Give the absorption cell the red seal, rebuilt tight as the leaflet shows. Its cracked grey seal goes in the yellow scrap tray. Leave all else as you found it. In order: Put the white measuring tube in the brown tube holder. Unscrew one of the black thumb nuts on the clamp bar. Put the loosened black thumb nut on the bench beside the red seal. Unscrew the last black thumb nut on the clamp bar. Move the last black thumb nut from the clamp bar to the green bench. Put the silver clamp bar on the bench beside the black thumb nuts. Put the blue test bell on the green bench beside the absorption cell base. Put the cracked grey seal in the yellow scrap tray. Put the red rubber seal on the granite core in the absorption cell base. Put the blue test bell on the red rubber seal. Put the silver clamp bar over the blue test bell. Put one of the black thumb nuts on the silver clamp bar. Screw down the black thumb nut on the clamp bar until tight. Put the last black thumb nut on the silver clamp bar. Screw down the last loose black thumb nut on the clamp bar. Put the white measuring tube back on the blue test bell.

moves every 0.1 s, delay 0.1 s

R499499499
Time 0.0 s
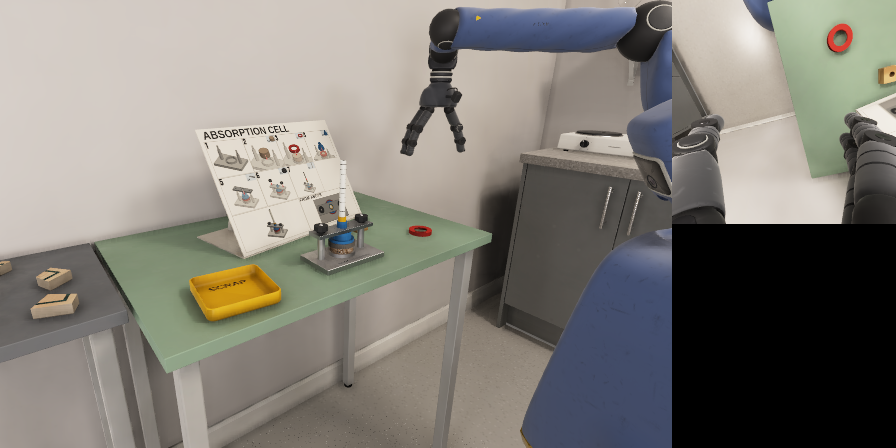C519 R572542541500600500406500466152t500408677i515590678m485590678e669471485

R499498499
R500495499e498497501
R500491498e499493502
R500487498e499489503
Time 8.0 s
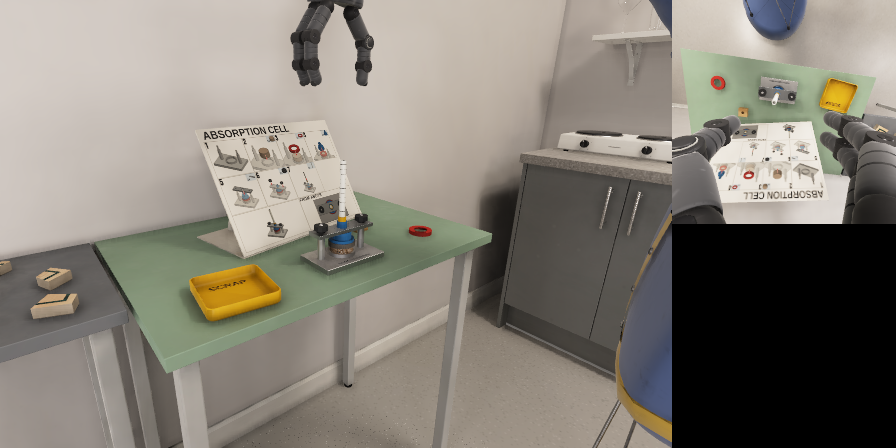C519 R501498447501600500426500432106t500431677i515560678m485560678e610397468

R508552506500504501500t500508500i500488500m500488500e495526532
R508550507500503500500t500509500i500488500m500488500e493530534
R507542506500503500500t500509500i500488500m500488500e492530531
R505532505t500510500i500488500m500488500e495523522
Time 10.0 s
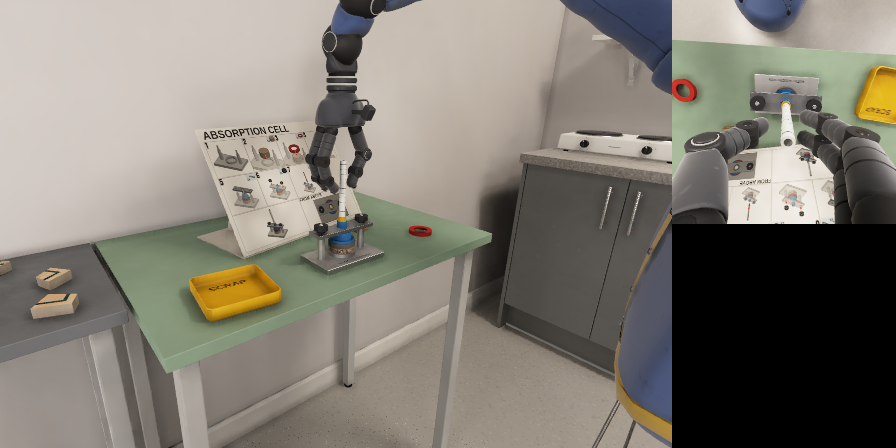C519 R503548454501600500422500438038t500469677i515529678m485529678e600424493

Rt500502500i500497500m500497500
Rt500504500i500495500m500495500
Rt500502502i500497501m500497501
Ri500496500m500496500
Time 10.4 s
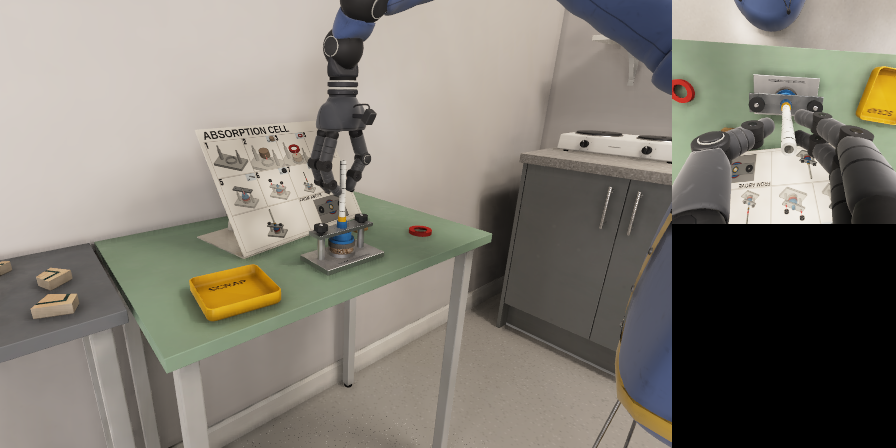C519 R503549454500600500422500438022t500477676i515522678m485522678e600425493

Rt500504500i500495500m500495500
Rt500505500i500495500m500495500
Rt500506500i500495500m500495500
Rt500505500i500499500m500495500
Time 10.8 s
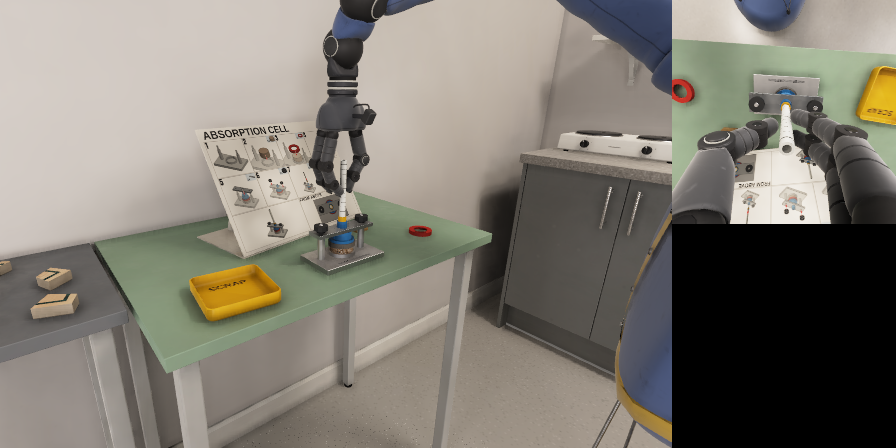C519 R503549454500600500422500438012t500482677i515517678m485516678e600425493

Rt500505500i500501500m500495500
Rt500505500i500501500m500495500
Rt500505500m500495500
Rt500503499i500497499m500498499
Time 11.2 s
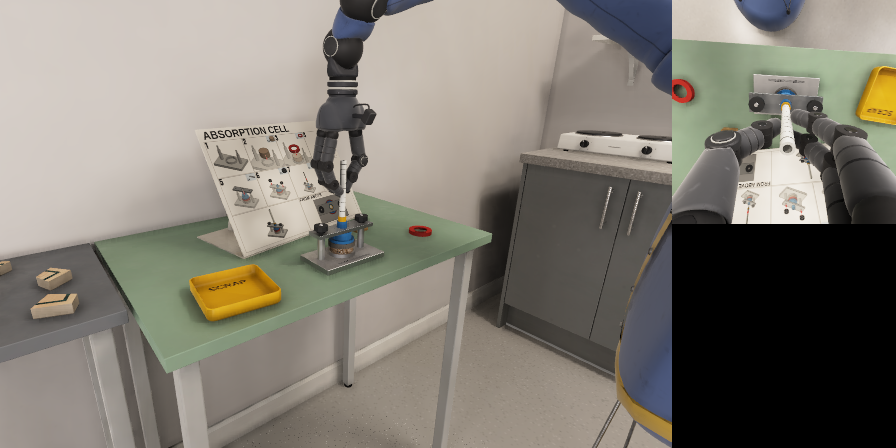C519 R503549454500600500422500438005t500487677i515518679m485511678e600425493

Rt500515492i500485494m500489494
Rt500527484i500475489m500480489
Rt500532479i500470486m500477487
Rt500530481m500482490
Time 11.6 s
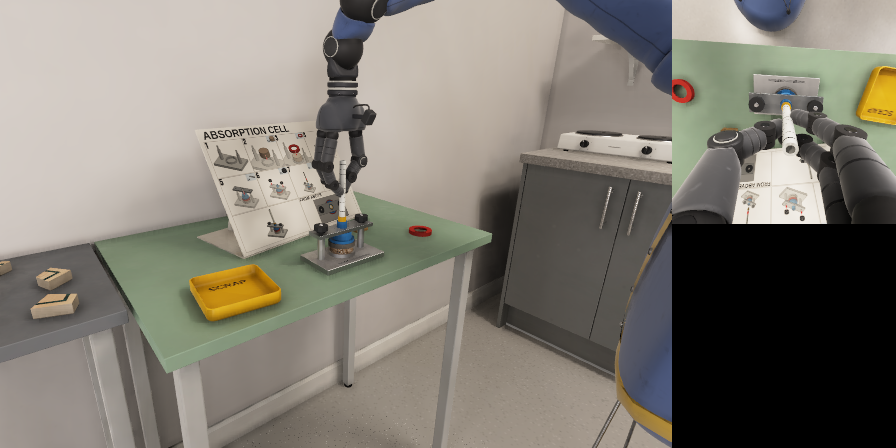C519 R503550454500600500422500438000t500492675i515517678m485502674e600425494

Ri500470486m500483491
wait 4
R500496498
R500495497
hold
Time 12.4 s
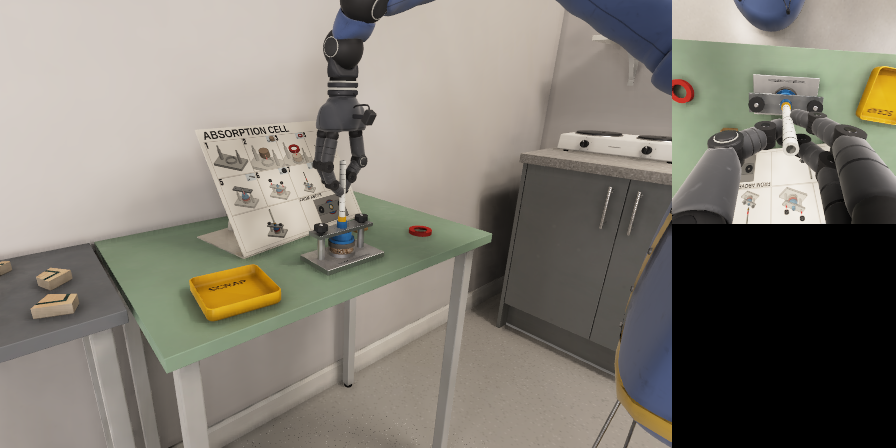C519 R503550454500600500422500438000t500492675i515516678m485501674e600426494

R500498498
hold
Rt500527482m500484491
R500497499
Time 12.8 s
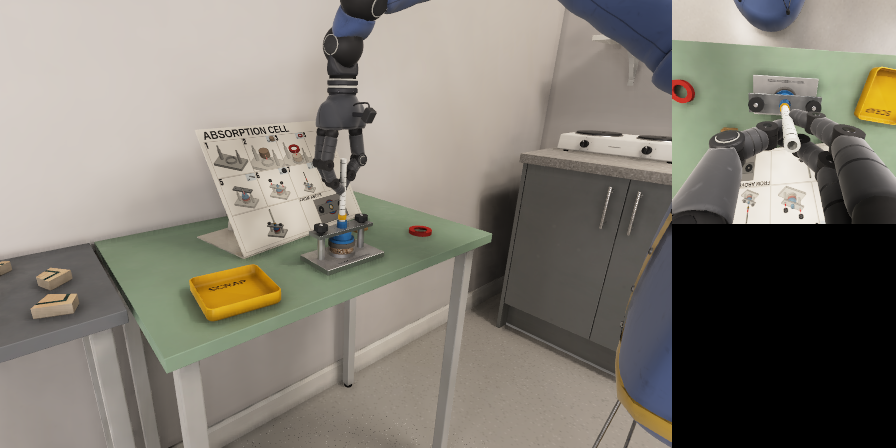C519 R503549453500600500422500438000t500495673i515515678m485499673e600425493

R501494498i500471486
R501486498
R500476499
R501471505e510486495
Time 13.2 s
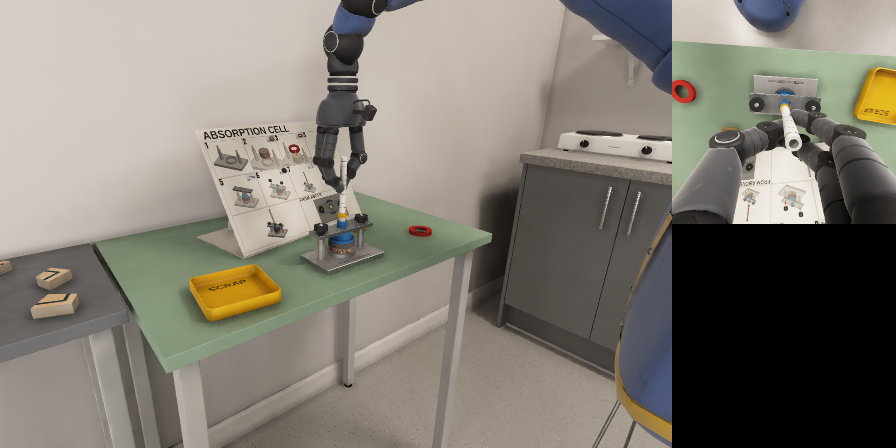C519 R503547453500600499422500438000t500495674i515517678m485499673e601424493

R504473514500499500500e515488499
R507481527499499500500e520495507
R509491541498500500500e523503515
R511497551498500501500e524506519
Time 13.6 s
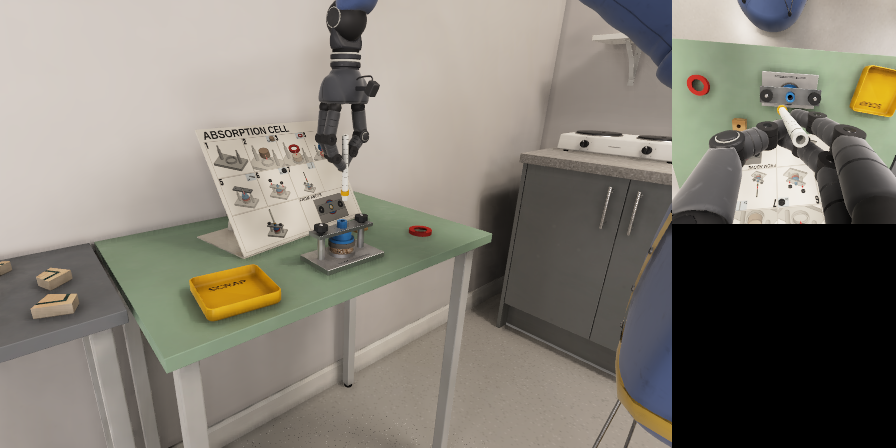C519 R505536459500600499422499437000t500495673i515517679m485499673e607419493

R513499554498500501500e525507520
R514499554e524508518
R514499553499500500500e522509517
R513507547499500501500e518511517
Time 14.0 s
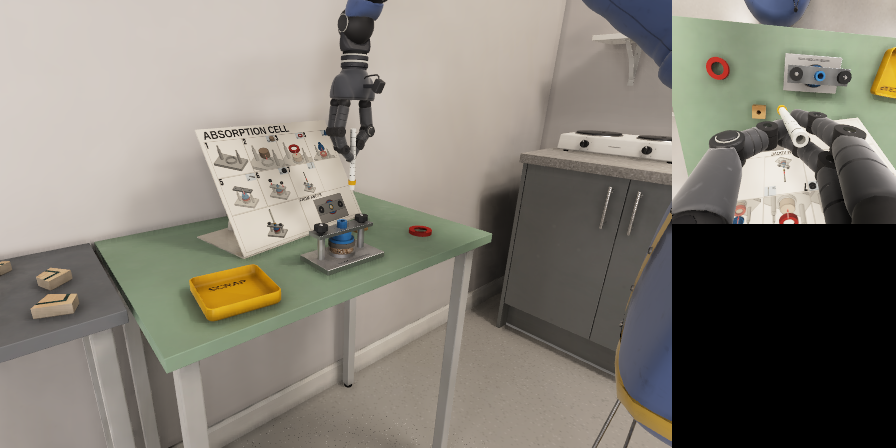C519 R510536482499600495422496437000t500495673i515517679m485499673e619422501

R511518539499500501500e512518520
R507532526499500500500e505534527
R503543513499500500500
R500546503
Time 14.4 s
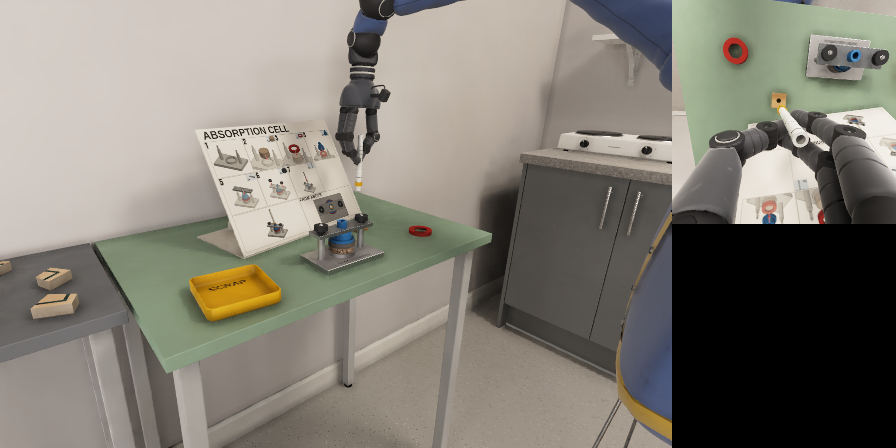C519 R514543499498600493422493437000t500495673i515517679m485499673e625430509

R500538497
R500522495
R500509497
R500501498500500501500
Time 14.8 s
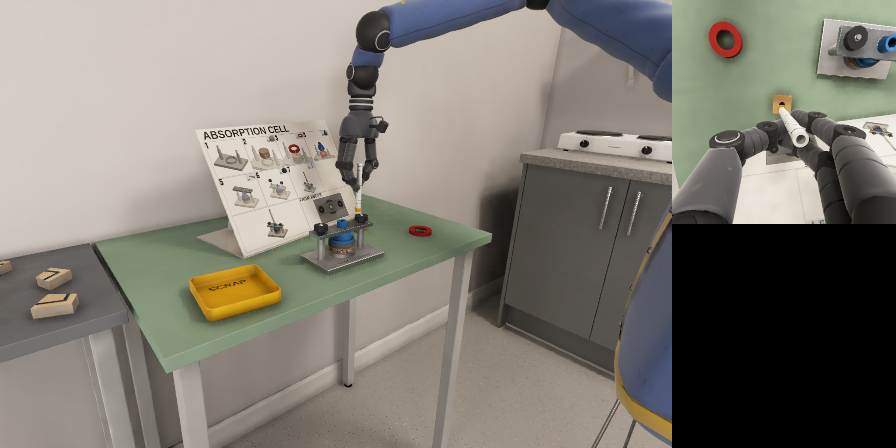C519 R515560500498600492422493437000t500495673i515517679m485499673e622440515

R500499499
hold
hold
hold
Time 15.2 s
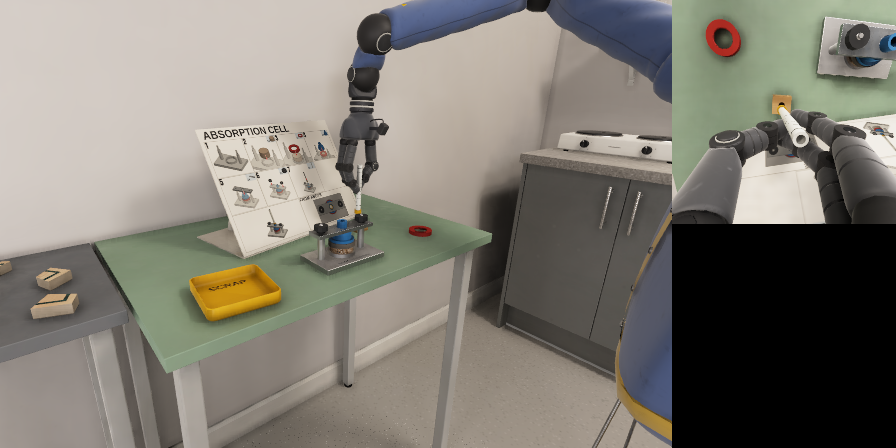C519 R514560500497600492423493437000t500495673i515517679m485499673e622441515

R500499498
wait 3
R502499501495500501500
R504499503491500501500
R504499504493501501500
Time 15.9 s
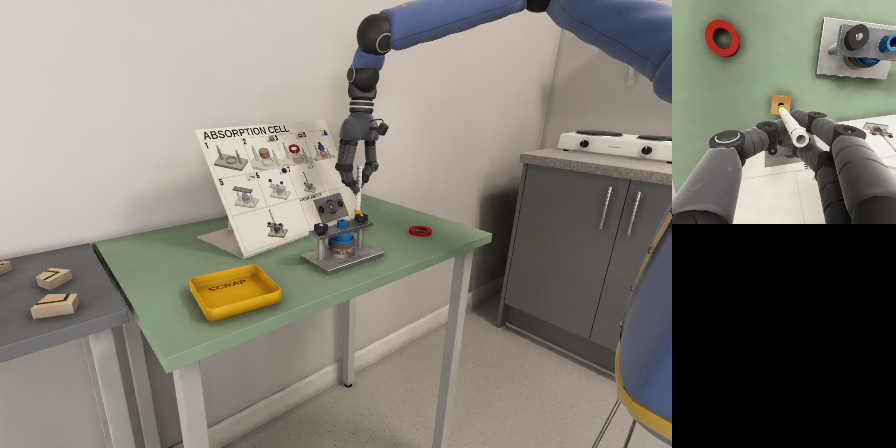C519 R514560499497600491423492437000t500495673i515517679m485499673e623441516

hold
hold
hold
hold
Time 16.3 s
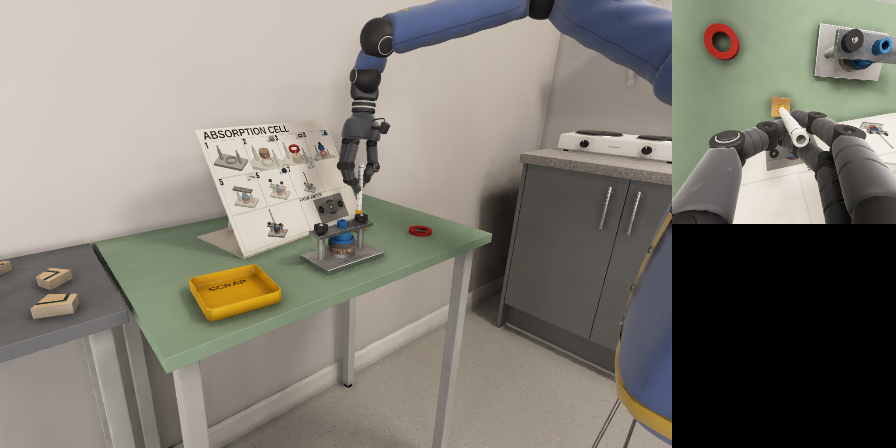C519 R515560501496599483422486439000t500495673i515517679m485499673e626444518

R501500498
R500501498499500500500
R500501498
R500501499
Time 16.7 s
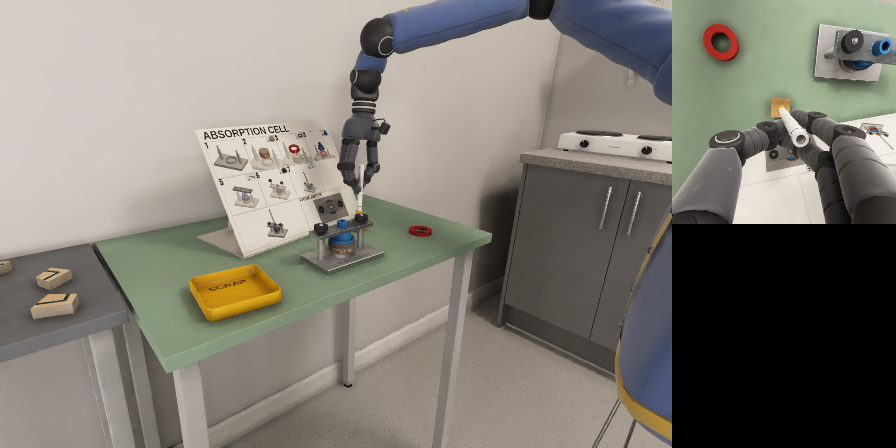C519 R515561500496599483422486439000t500495673i515517679m485499673e626444519

R500502498
R500502498
R501503498
R501504499
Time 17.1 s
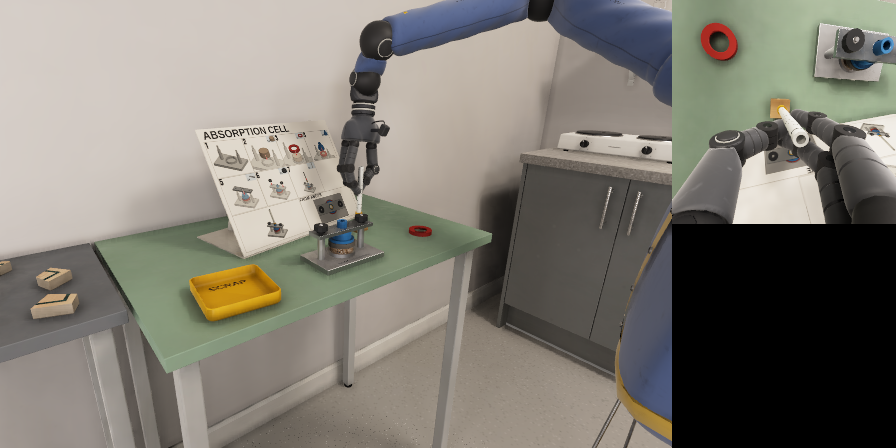C519 R515562500496598483422486439000t500495673i515517679m485499673e626445519

R500504499e498502500
R500504499
R500498498
hold
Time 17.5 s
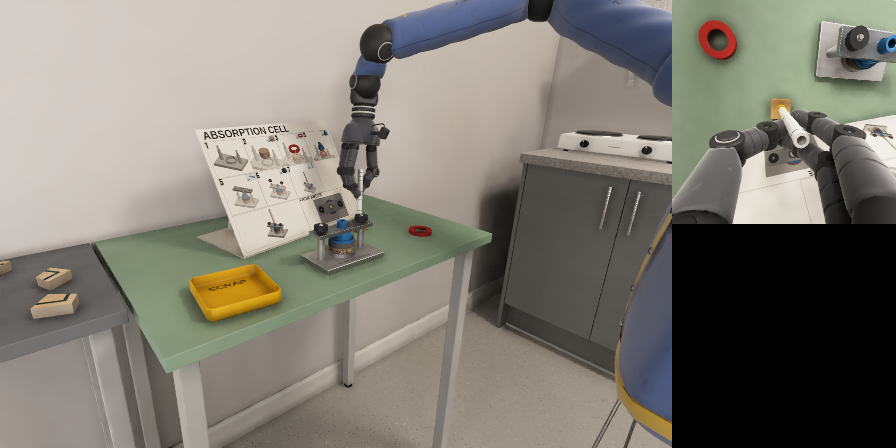C519 R515564500496598483422486439000t500496673i515517679m485499673e626445519

hold
hold
hold
hold
hold
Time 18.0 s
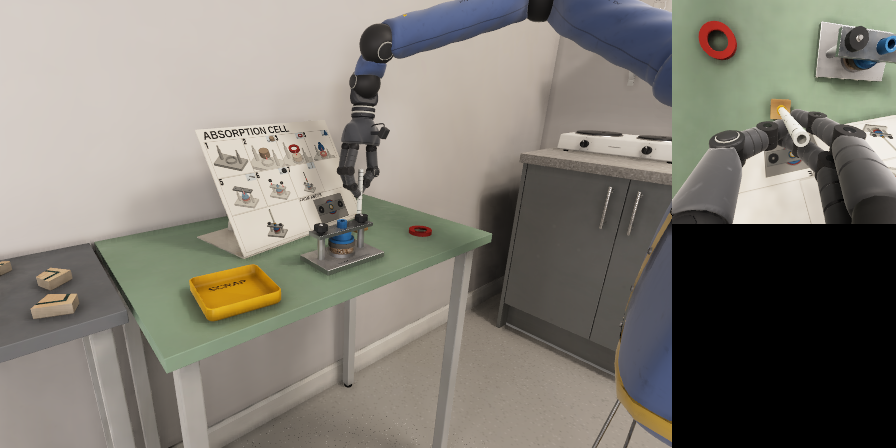C519 R515563500496598483422486439000t500495673i515517679m485499673e626445519

R500499500
R499500500
hold
R499500498
R500500497
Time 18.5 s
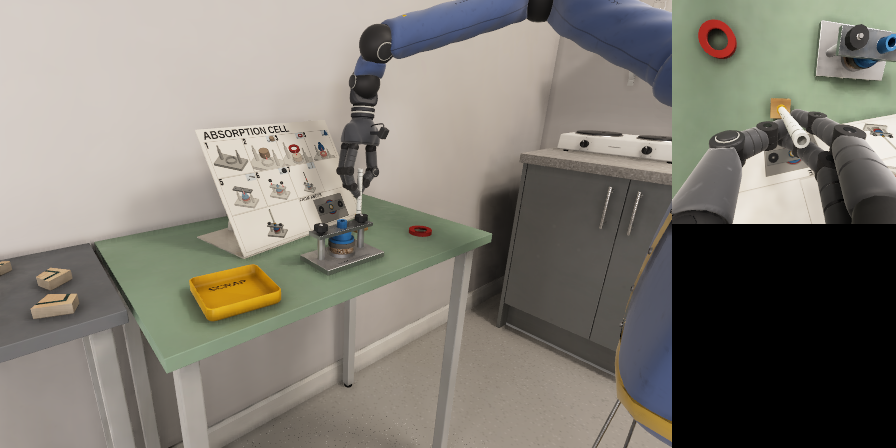C519 R515564500496598483422486439000t500495673i515517679m485499673e625446519

hold
R501500497
R502500498
hold
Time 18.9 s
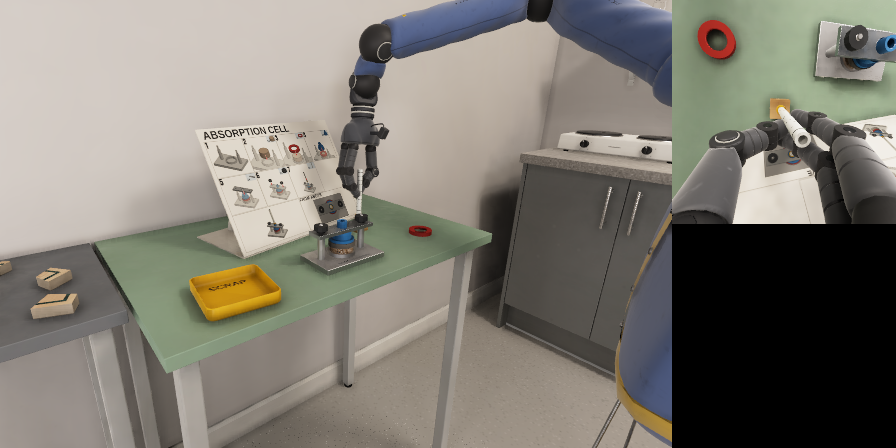C519 R515564500496598483422486439000t500496673i515517679m485499673e625446519

R502500500
hold
R501500500
R500500499
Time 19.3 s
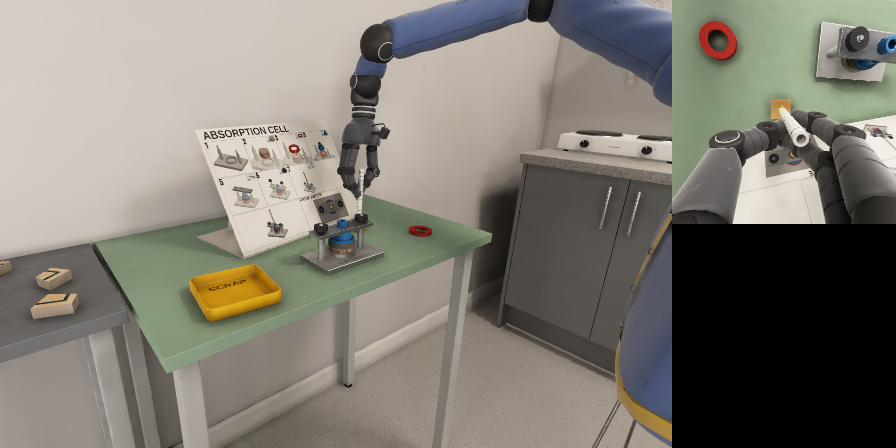C519 R516563500496598483422486439000t500496673i515517679m485499673e626446519

R499500498
hold
hold
hold
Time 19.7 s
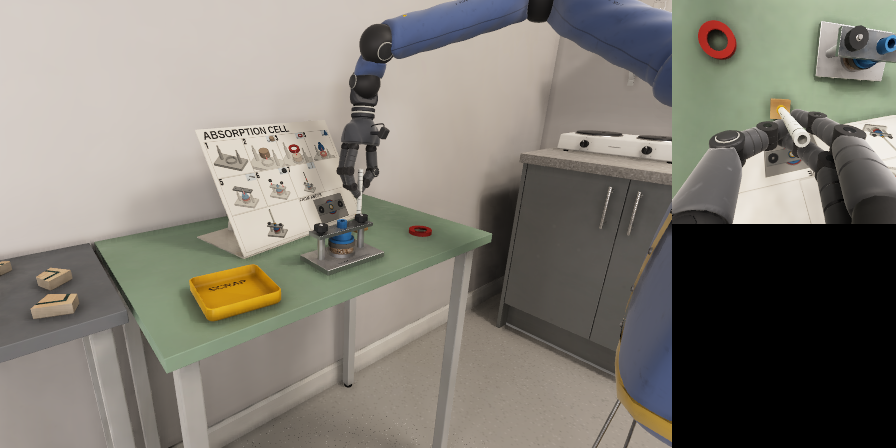C519 R515564500496598482422486439000t500496673i515517679m485499673e626446519

hold
R500503499
R500504499
R500498499
R501498498
hold
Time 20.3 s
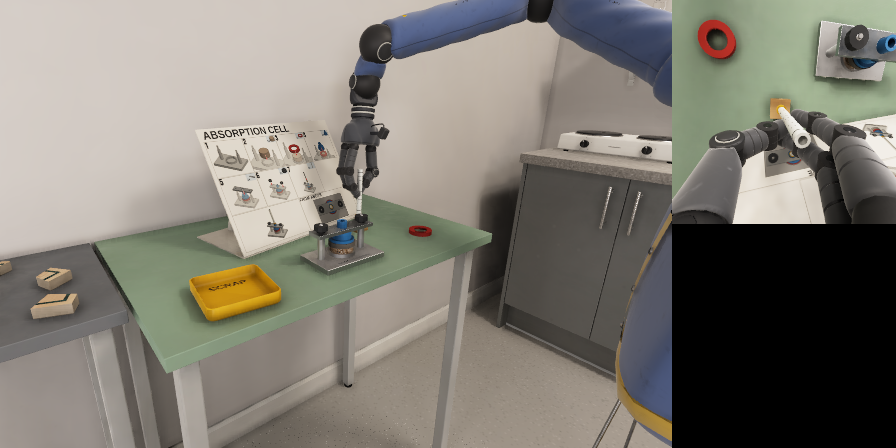C519 R515563500496598482422486439000t500496673i515517679m485499673e625446519

hold
hold
hold
hold
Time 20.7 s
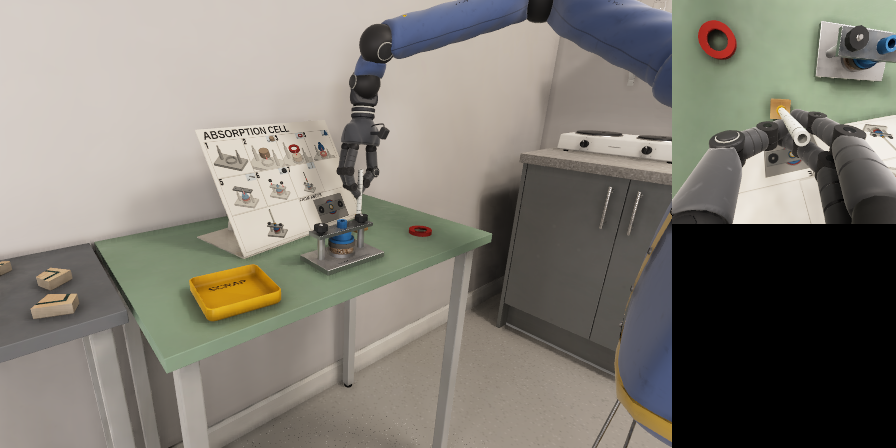C519 R515564500496598483422486439000t500496673i515517679m485499673e626446519

R500499500
R500500500
R499500499
R499500497
hold
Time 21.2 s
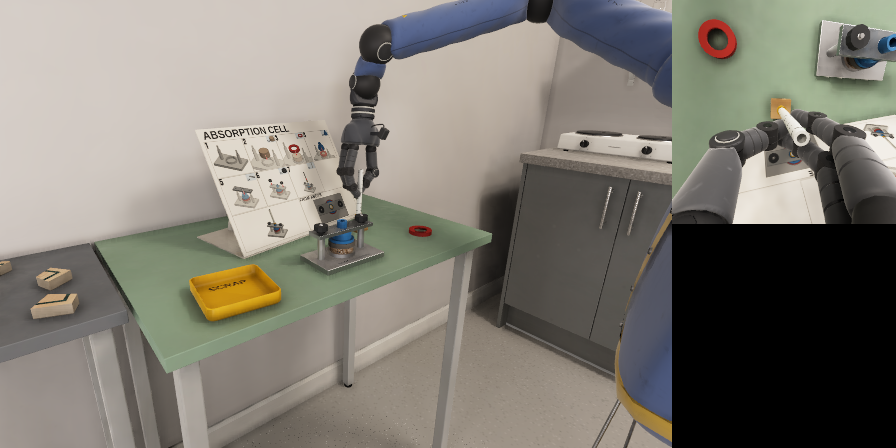C519 R515564500496598483422486439000t500496673i515517679m485499673e625446519

R501500496
hold
R502500498
R502500499
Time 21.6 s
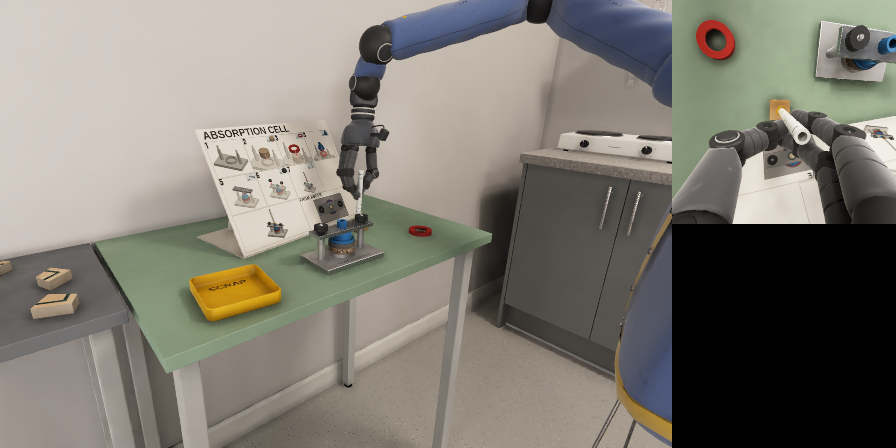C519 R515564500496598483422486439000t500496673i515517679m485499673e625446519

R502500500
hold
R500500500
R499500499
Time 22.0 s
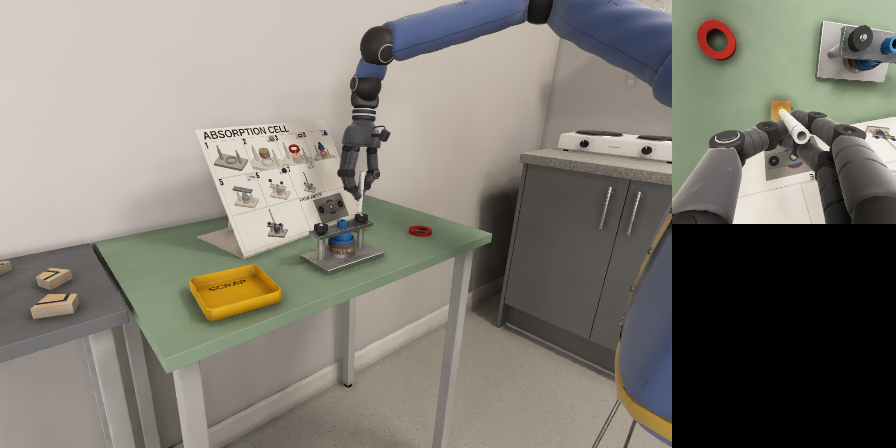C519 R516565500496598483422486439000t500496673i515517679m485499673e626447520

R498500498
hold
hold
hold
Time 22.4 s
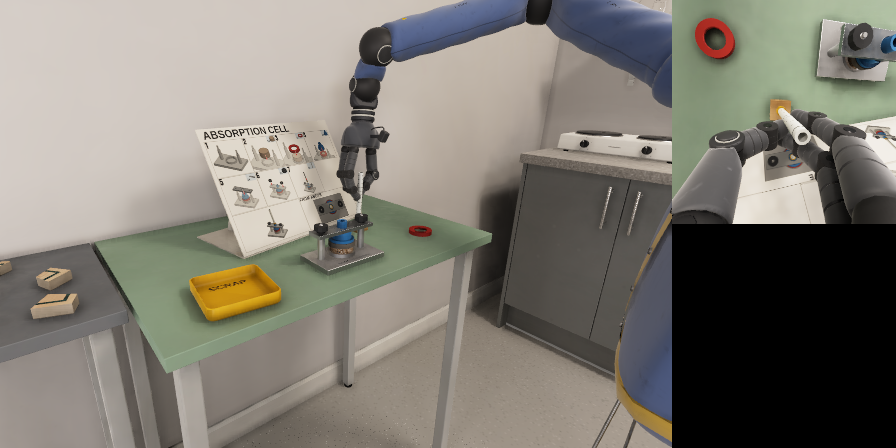C519 R515565500496598483422486439000t500496673i515517679m485499673e625447520

Rt500518490i500481492m500490495
Rt500500502i500496500m500510505
Rt500457513i500534507m500543513
Rt500427508i500564502m500572510
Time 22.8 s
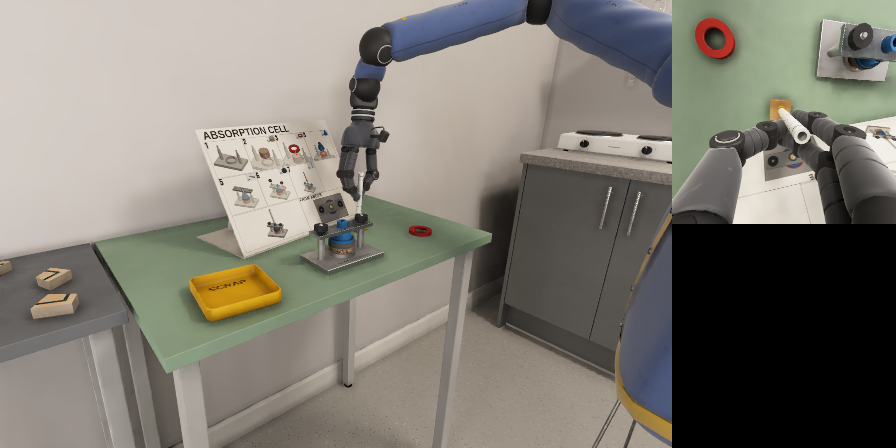C519 R515565500496598483422486439000t500494675i515519680m485501674e625447520

Rt500423500i500565497m500577502
Rt500454494i500543493m500546496
Rt500477493i500520494m500527493
Rt500490496m500514495
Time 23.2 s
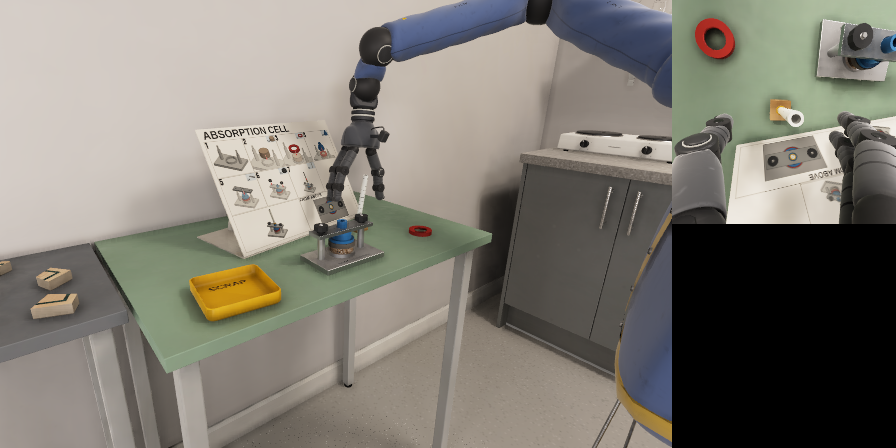C519 R515565500496598483422486439143t500416680i515585680m485579682e625447520

Rt500492497
R500492498t500505498i500493499m500496498
R501481498t500511499i500489499m500489499
R501469498i500490500m500489500
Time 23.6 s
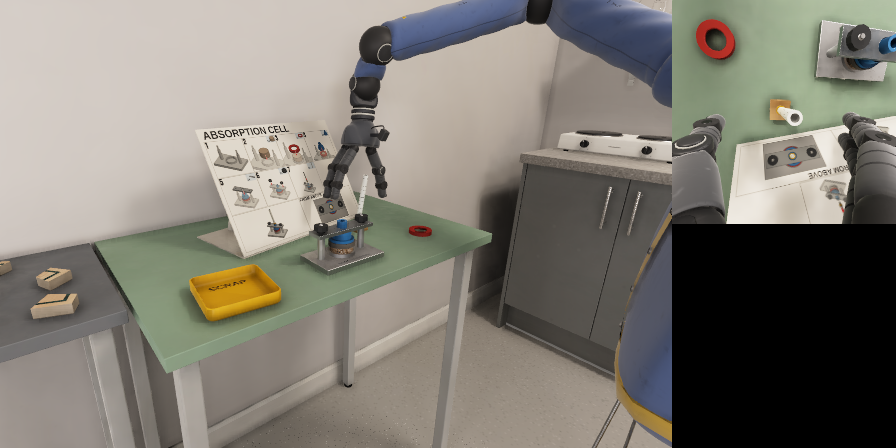C519 R515564500496598483422486439150t500413677i515585679m485585679e625447520

R502461499t500510500i500489500m500489500e506482492
R501460495501504500500t500508500i500489500m500488500e506481491
R501464486502511499500t500507500i500489500m500489500
R500475474503518499500t500506500i500489500m500489500
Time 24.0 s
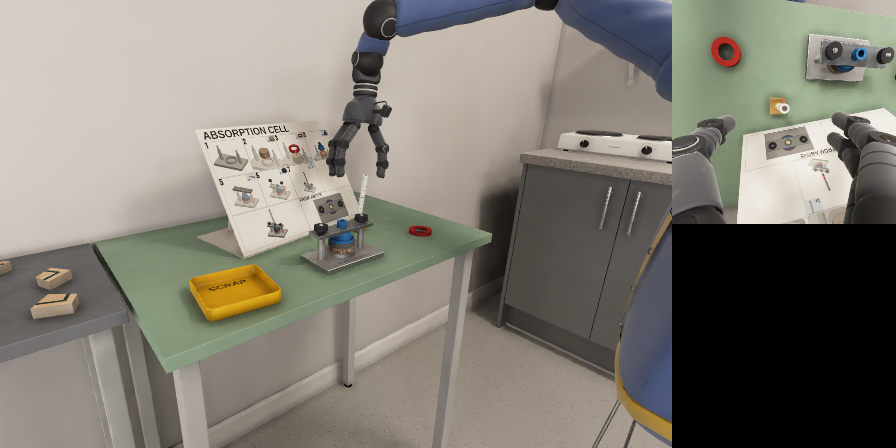C519 R516549499495599484420486442122t500426677i515571678m485570678e629439517

R500488464503521499500t500506500i500489500m500488500
R501496457503521498500t500507500i500489500m500488500e492498496
R500499454503521498500t500508500i500489500m500488500e486497494
R499498454503521498500t500509500i500489500m500488499e483497493
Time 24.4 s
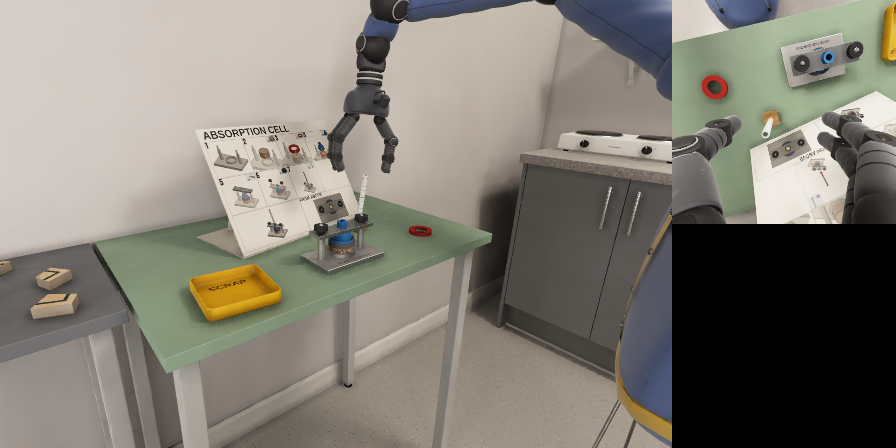C519 R516544484493599490406490467101t500433677i515558678m485556678e629437515

R500499454502521497500t500509500i500489498m500488495e480498492
R502501457502520497500t500509500i500488492m500488489e479499491
R502506459502520497500t500509500i500488487m500487484e478501492
R502515468501520497500t500509500i500488484m500489487e477507495
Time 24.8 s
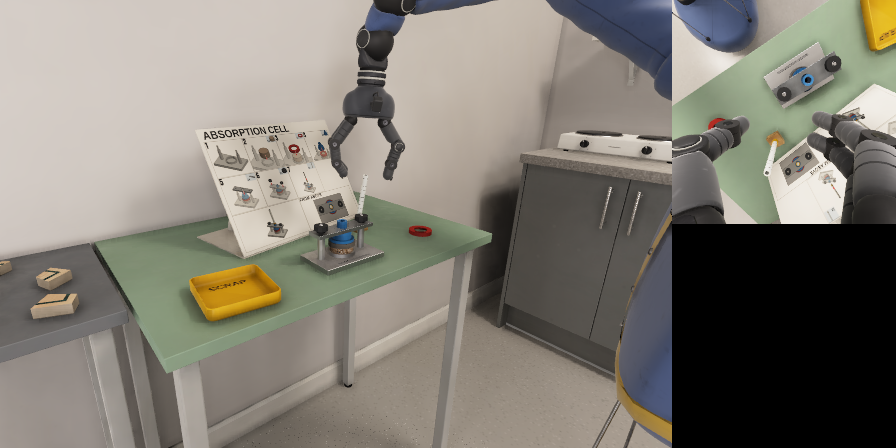C519 R516545467494600497400494497075t500444677i515543674m485540671e621434511

R501528482501520497500t500511493i500489489m500490492e478515500
R500537494501520497500t500512488i500490494m500492497e479522505
R500540498501520497500t500512484i500497498e479525506
R500536499501516498500t500512488i500495500m500497500e482524506
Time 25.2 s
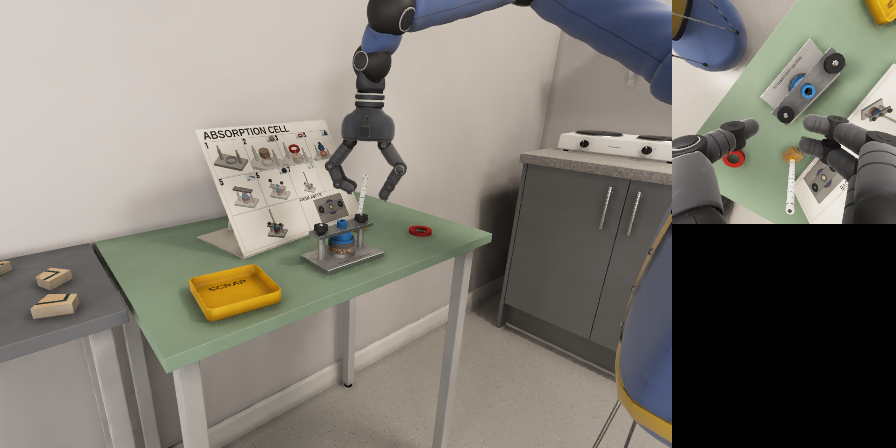C519 R516557460498600499403499526048t500458668i515530660m485528660e611439510

R499529498501508499500t500509493i500497500e488520505
R499519497t500507497i500489500m500491500e493514504
R500509498t500505499i500488500m500489500e497508503
R501503499t500505500m500493500e499504502
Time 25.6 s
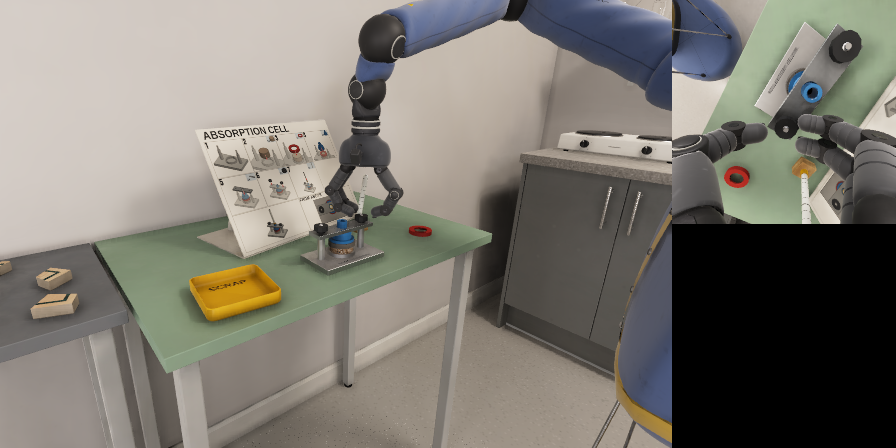C519 R516569460500600500407500536031t500470658i515523660m485523660e605446511

Rt500510501m500499500
R501501498t500511500i500500499m500501499
Rt500500499i500497498m500497499
Rt500503496i500491496m500491497
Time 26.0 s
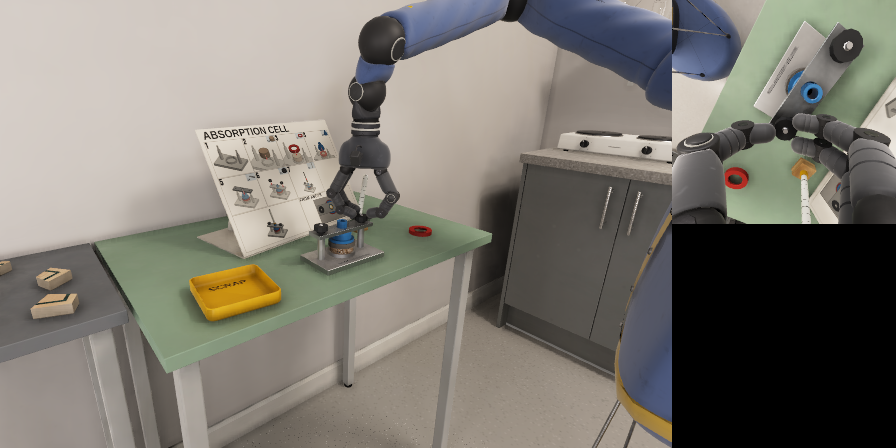C519 R516569460500600500407500536018t500479659i515519661m485520660e605447511

Rt500510492i500484492m500484493
Rt500517489i500480489m500480490
R502499498500497500500
R502500498500480500500t500519488i500478488m500478489
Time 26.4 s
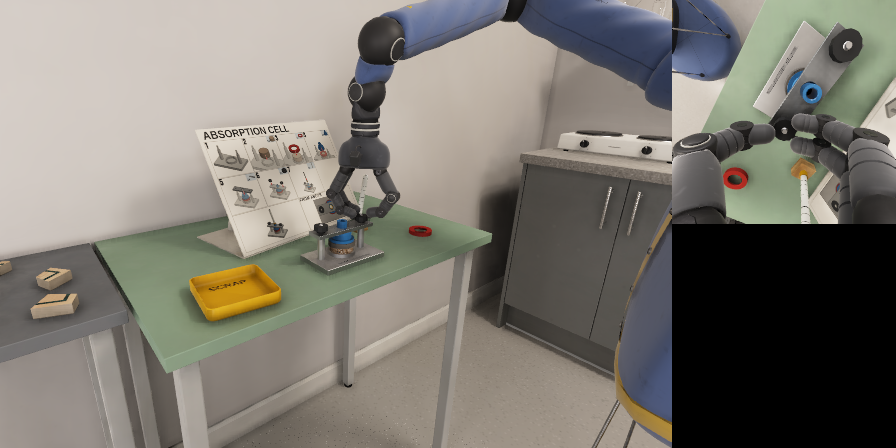C519 R515569460500600500407500536018t500478657i515518661m485519660e605447511

R502500498500462500500e501494497
R502500499500452500500
R502500499500450499500e500491495
R502500499500449499500
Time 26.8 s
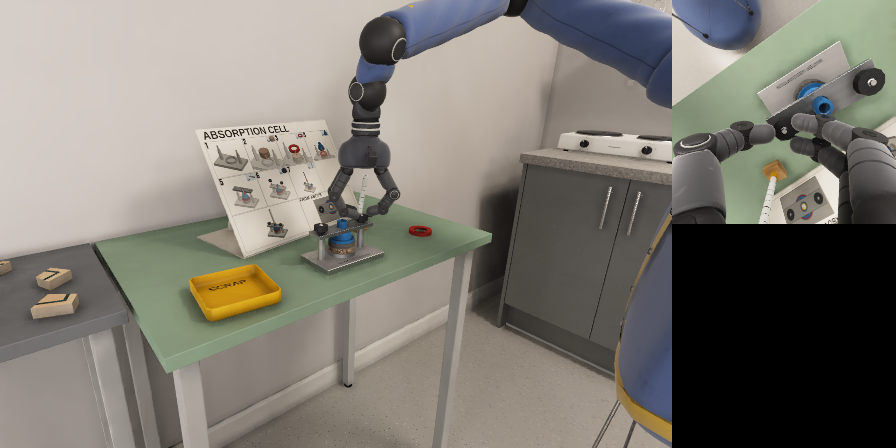C519 R515569460499600500401499484017t500478658i515518661m485518661e605444510

R501500499500449500500e499489493
R501501500500449500500t500519489i500479489m500480489
R501501500501449500500
R501501500501449500500t500517490i500480489m500481490e499490492
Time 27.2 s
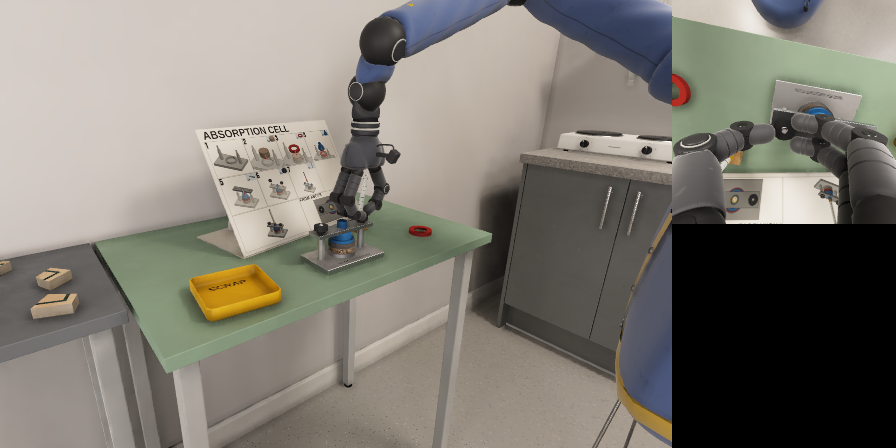C519 R515569460500600500436500423017t500478658i515518661m485518661e605439507

R501501500501449500500i500481489
R500501500500448500500t500516490m500482490e498488490
R500501500500447499500i500482490
R500501500501447500500
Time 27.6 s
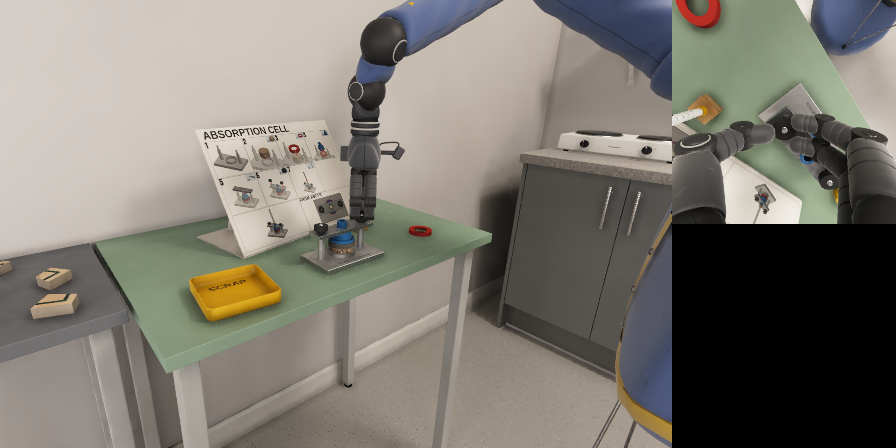C519 R515569460500600500505500400017t500478658i515517661m485518661e605434503

R500501500501447500500t500516491e497489490
R500501499500448500500m500483491
R499501499500448500500e496487487
R499501499500447500500
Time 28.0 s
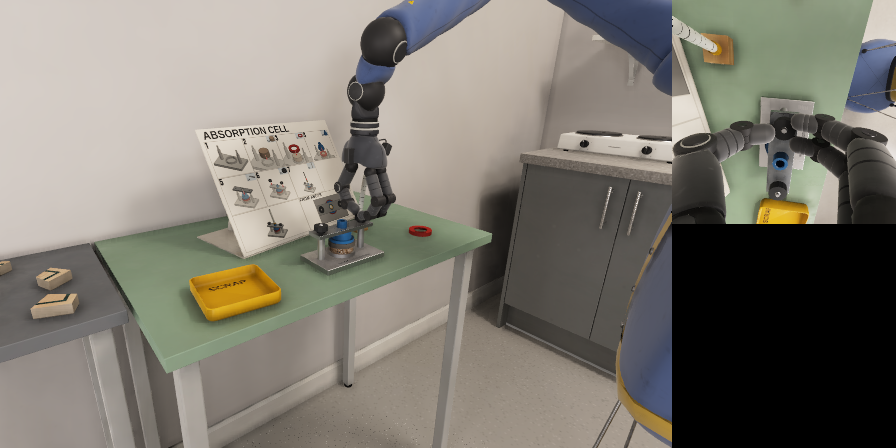C519 R515569460500600500571500430017t500478658i515517661m485518661e604429499

R499501499501447500500
R499501498501447500500e495488486
R499501498501447500500
R499501498500447500500e495487485
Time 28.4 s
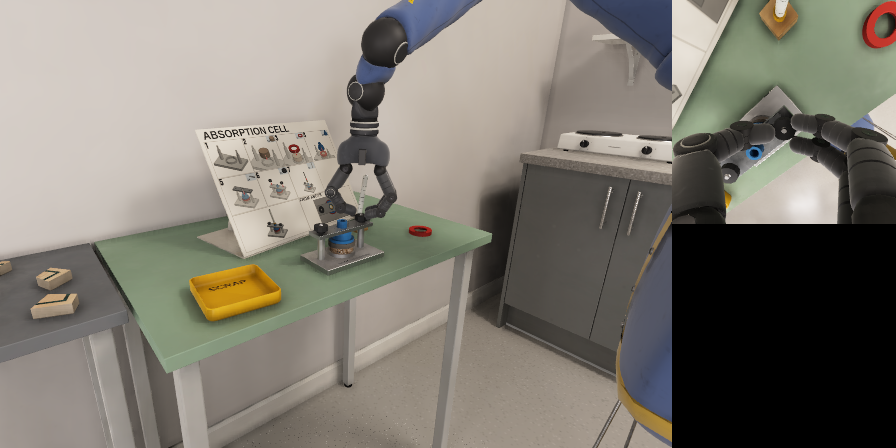C519 R515569460500600500600500497017t500478658i515517661m485518661e603423493

R499501498500447500500
R499501498500448500500
R499501497500447500500e495489484
R500501498500447501500
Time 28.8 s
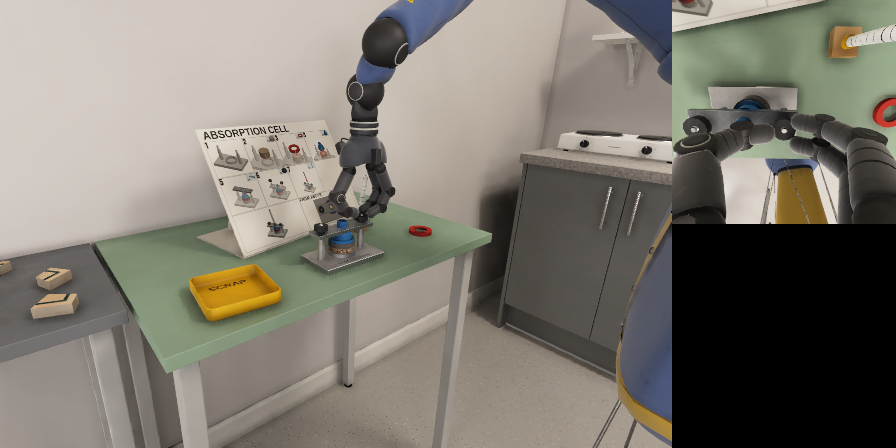C519 R515569460500600500575500566017t500478658i515517661m485518661e601417486

R500501497501447501500e495488482
R500501497501448500500
R501501497500447500500e493489482
R501501497500447500500
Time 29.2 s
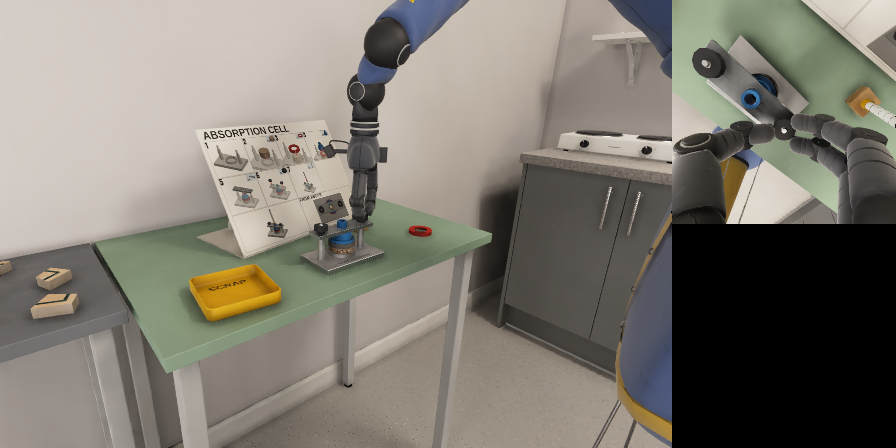C519 R515569460500600500510500599017t500478658i515517661m485518661e600411479

R501501497500454500500t500511494i500488494m500488494
R501501497500473500500t500503499i500497499m500497499e497501497
R500502497500497500500t500499500i500501500m500501500e501513517
R500502496500524500500t500497500i500503500m500503500e507533545
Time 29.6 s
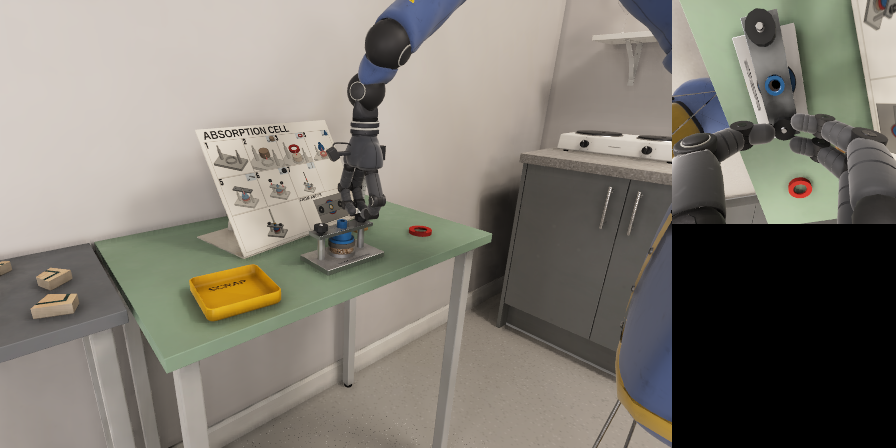C519 R515569460499600500460500592017t500478658i515517661m485518661e599407473

R500501497500543500500t500495500i500504500m500504500e508539551
R500499499499552500500t500494500i500507500m500506500
R499498499500553500500t500497500i500508499m500505499
R499498498500553500500i500505499m500503499e500516516
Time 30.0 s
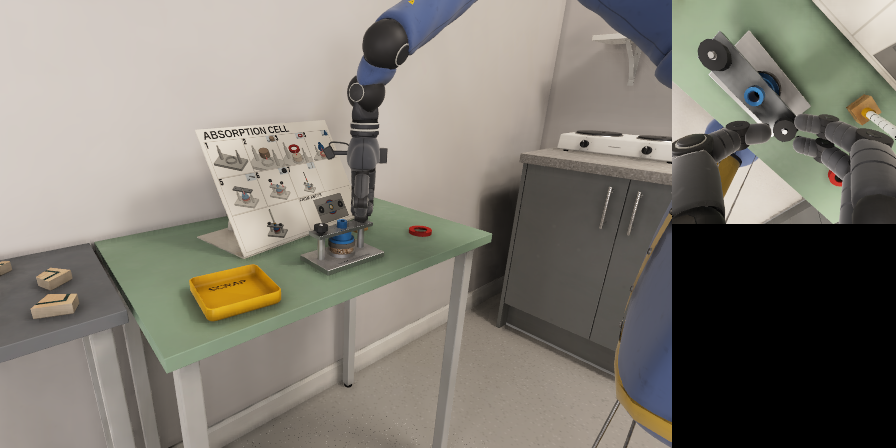C519 R515569460499600500520501598028t500473658i515523661m485524661e602419489

R499498498500552500500t500501501i500501499
R499499499500552500500
R499499500500553500500e500517513
R500499500500553500500
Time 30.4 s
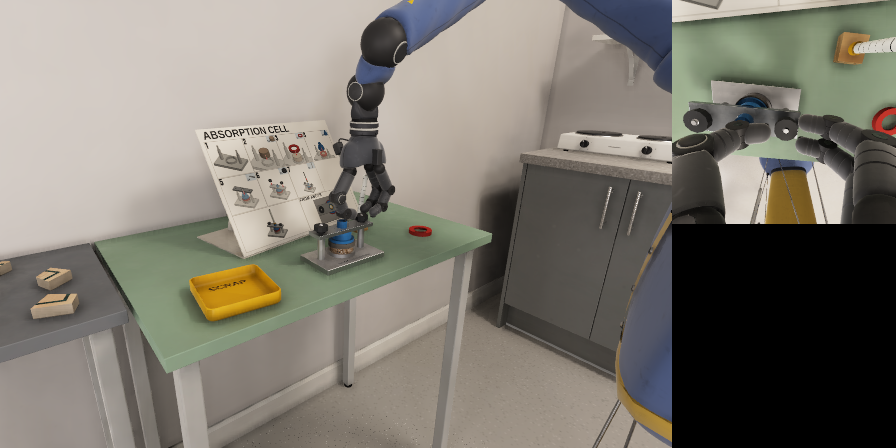C519 R514569460499600500582501558030t500473659i515526660m485525660e603425496

R500499500500552500500
R500499499500551500500e500515512
R500499499500551499500
R500499499500551500500e500514510
